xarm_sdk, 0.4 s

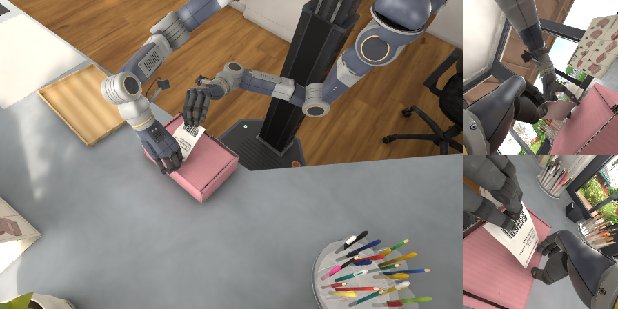R 573 -57 842, 0 0 -100, -3 100 0, 35, tips 15 22 124, 21 72 125, 3 72 125, -13 73 122, -28 74 109. L 473 -70 908, 83 39 -40, -51 25 -82, 0, tips 16 -37 124, 21 -50 125, 4 -49 124, -12 -47 122, -27 -49 110. Base. Camera 807 282 1554, -45 -26 -86, -65 75 11
right.set_servo_cartesian([572.6, -57.1, 842.0, 179.8, 0.1, -178.4])
right.set_gripper_position(313)
right.move_thumb(14.9, 21.6, 124.0)
right.move_index(20.9, 71.8, 125.5)
right.move_middle(3.5, 72.2, 125.0)
right.move_ring(-12.6, 72.8, 121.6)
right.move_little(-27.8, 74.3, 108.7)
left.set_servo_cartesian([473.0, -70.0, 907.9, -116.0, 23.9, -75.8])
left.set_gripper_position(0)
left.move_thumb(15.6, -36.8, 123.5)
left.move_index(21.0, -50.4, 124.6)
left.move_middle(4.1, -49.4, 124.4)
left.move_ring(-12.3, -47.1, 122.0)
left.move_little(-27.4, -48.9, 109.5)
base.move(0.0, 0.0, 0.0)

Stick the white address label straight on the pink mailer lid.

right.set_servo_cartesian([572.6, -57.5, 839.1, 180.1, 0.0, -178.4])
right.set_gripper_position(320)
right.move_thumb(14.8, 21.6, 124.9)
right.move_index(20.7, 72.2, 125.5)
right.move_middle(4.0, 73.9, 126.1)
right.move_ring(-12.6, 73.4, 121.7)
right.move_little(-27.9, 74.1, 108.7)
left.set_servo_cartesian([474.2, -70.7, 908.7, -116.0, 24.0, -75.8])
left.move_thumb(15.5, -37.9, 123.6)
left.move_index(20.9, -50.1, 123.8)
left.move_middle(4.1, -48.5, 124.4)
left.move_ring(-12.3, -47.7, 122.0)
left.move_little(-27.4, -49.5, 109.5)
base.move(-0.1, 0.1, 0.0)
